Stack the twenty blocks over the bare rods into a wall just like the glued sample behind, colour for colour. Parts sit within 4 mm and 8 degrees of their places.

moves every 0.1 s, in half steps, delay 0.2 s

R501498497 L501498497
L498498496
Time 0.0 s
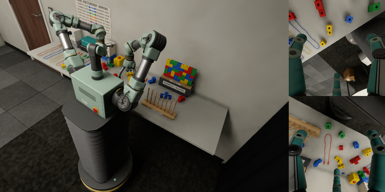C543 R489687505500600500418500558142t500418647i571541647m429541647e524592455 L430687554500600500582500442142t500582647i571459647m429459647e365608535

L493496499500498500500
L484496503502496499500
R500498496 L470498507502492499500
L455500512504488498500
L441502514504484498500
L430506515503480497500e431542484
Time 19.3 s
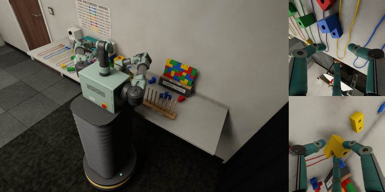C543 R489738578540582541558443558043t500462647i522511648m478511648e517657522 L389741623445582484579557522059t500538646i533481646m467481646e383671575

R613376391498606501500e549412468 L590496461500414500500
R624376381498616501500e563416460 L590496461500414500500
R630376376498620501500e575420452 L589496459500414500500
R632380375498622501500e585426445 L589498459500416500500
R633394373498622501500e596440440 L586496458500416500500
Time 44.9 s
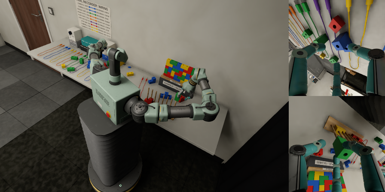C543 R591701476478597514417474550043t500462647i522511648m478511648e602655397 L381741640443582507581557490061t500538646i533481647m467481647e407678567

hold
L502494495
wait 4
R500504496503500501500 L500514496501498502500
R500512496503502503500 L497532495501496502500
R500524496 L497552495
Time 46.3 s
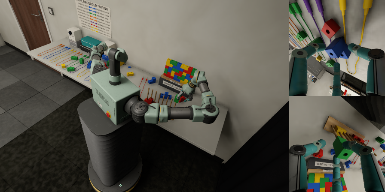C543 R591708476477596515418472550043t500462647i522511648m478511648e603659396 L381751640442582506581558491061t500538646i533481647m467481647e413684568

R504560494525500539500
R506564493526500543500
R505564496521500532500
R503566497
R501576497506500508500
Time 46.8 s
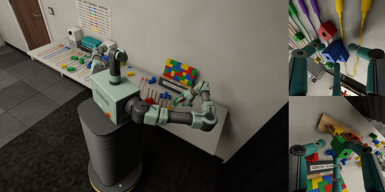C543 R591719476457586527426449545043t500462647i522511648m478511648e603672390 L381753640442582506581558492061t500538646i533481647m467481647e414686568

R499590498
R498602496
R498604496e496548511
R500596496e496540511
R500582496
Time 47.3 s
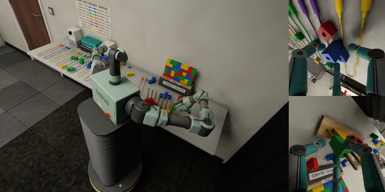C543 R591736476454584529428445543042t500462647i522511648m478511648e602681390 L381754640443582506581558491061t500538646i533481647m467481647e414686568

R499560498
R498540496
R499520498
hold
hold
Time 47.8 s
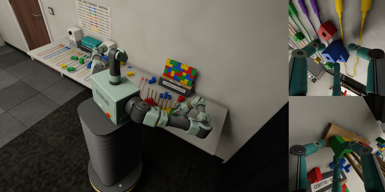C543 R591748476454584529428445543042t500462647i522511648m478512648e602686391 L381754640443582506581558491061t500538646i533481647m467481647e414686568

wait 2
Li489506501m510506501
hold
Li489506500m511506500
Li491505499m508505499
Li492505498m509505498
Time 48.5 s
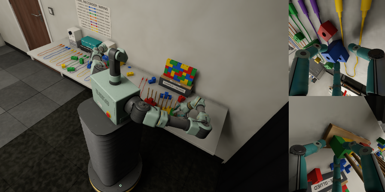C543 R591748476454584529428446543041t500462647i521512648m479512648e602686391 L381754640443582506581558491048t500538646i525485648m475486648e414686568

Li487507497m513507497
Li485507496m515507496
R499498498 Li483505495m517506495
Li480505493m520505492
Li478503491m521503491
